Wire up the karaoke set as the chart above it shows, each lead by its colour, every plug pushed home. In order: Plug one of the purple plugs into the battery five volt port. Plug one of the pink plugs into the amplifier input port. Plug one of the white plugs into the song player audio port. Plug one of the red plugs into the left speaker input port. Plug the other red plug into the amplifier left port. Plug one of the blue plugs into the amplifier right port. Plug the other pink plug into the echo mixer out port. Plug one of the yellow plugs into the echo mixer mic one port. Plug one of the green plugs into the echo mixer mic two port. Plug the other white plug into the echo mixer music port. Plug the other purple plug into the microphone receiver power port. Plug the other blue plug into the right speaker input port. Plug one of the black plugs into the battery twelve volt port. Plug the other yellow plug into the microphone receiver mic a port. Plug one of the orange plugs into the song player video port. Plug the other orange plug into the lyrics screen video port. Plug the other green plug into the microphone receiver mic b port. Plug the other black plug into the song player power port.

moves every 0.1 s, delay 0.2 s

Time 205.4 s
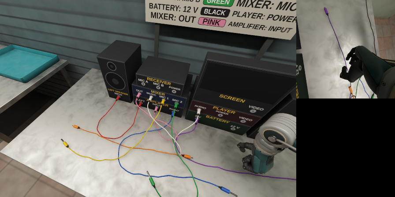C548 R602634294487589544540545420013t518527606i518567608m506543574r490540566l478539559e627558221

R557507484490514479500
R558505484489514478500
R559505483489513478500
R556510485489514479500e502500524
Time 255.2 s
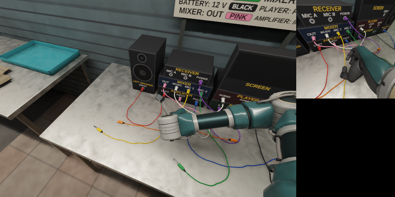C548 R525635342475585547588500547013t517528606i517567608m507543574r490540566l478539559e591570304

R437505495500491500500e442495526
R437506493500491500500e442495521
R438505492500490500500
R438505492500490500500
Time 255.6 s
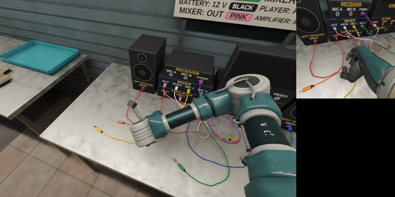C548 R498638339469585543581500559013t517528606i517567608m507543574r490540566l478539559e566567316

R438506493500490500500
R437506493500490500500
R438506493500490500500
R440507493500490501500e459518493
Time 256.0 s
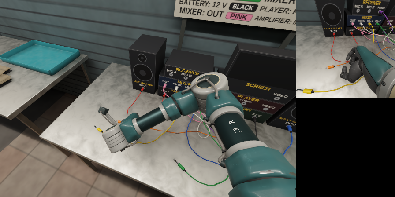C548 R471641336463585538571499570013t517528606i517567608m507543574r490540566l478539559e544570318

R445510494500490501500e469529489
R457516496500491500500e480536486
R470520499501491500500e491536486
R485520500501492501500e501530489
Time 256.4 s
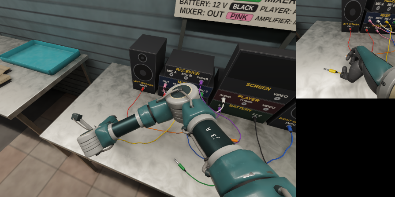C548 R448645334458585532561500579013t517528606i517567608m507543574r490540566l478539559e529581313

R496516500501495501500e508522492
R502509500e507513495
R502504500500499500500e504506498
hold
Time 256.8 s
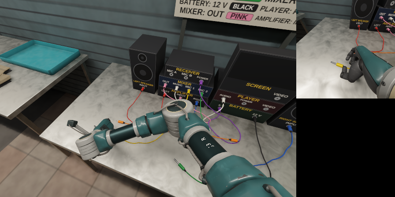C548 R444652334456585529554500584013t517528606i517567608m507543574r490540566l478539559e530591310

R500500499
R500500499
R498503500
R496508503500501500500e497510494
R493514505500502501500e493513492
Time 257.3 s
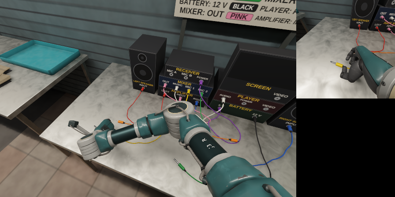C548 R444652334455585529554500584013t517528606i517567608m507543574r490540566l478539559e530591309

R492518506501503501500e489509492
R493518505e488505494
R496516504e491503496
R499511501
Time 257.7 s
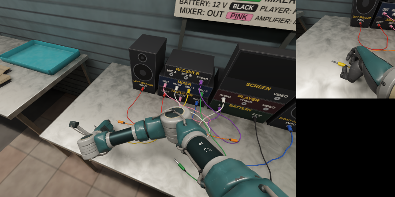C548 R441659337456584530556500583013t517528606i517567608m507543574r490540566l478539559e526596306

R500507499
hold
hold
Rt500499501
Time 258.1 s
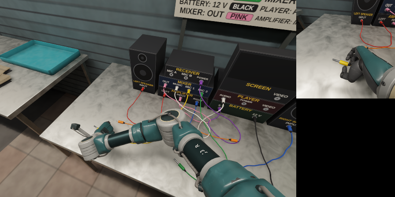C548 R440663338456584531556499583012t517528606i518567608m507543574r490540566l478539559e525596306

hold
hold
Rt500502500i500497500
Rt500505500i500495500
hold
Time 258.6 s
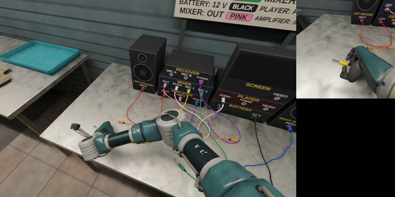C548 R440663338456584531556500583012t518528606i518567608m507543574r490540566l478539559e525596306

Ri501495500
Rt499499500i500496500
Rt499496500i500496500
Ri500496501
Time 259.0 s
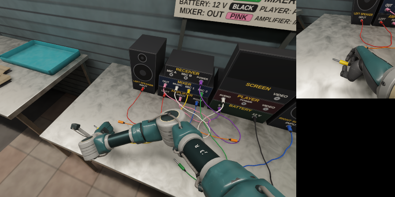C548 R440663338456584531556500583005t518532606i518561607m507543574r490540566l478539559e525596306

Ri500496501
R500501499i501496501
R500496498i501495500
R500489498499501500500t500502500i500498499
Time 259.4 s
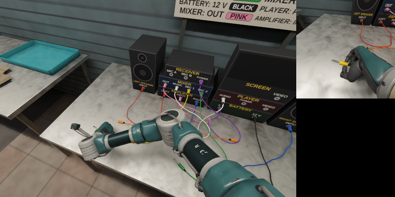C548 R440663338456584531556499583006t518529606i519556608m507543574r490540566l478539559e525596306

R500478499500504500500t501510497i501493495m500500498r500500498l501501498e501497502
R502470499500507500500i501493495m500500497r500500497e501500500
R512465502500513500500m500500497r500500497l501500497e503497502
R524464507500517500500t501507496i502491495m500500497r500500497l500500498e507493506
